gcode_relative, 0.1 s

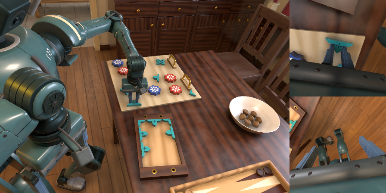R 310 -201 290, 0 0 -100, -18 -98 0, 110. L 324 294 28, 0 0 -100, -91 -41 0, 20. Base. Camera 495 -372 701, -13 72 -68, 97 25 8

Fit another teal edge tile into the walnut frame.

T2 G91 G1 X2.5 Y-3.2 Z7.5 A0.0 B0.0 C0.0 S11.7
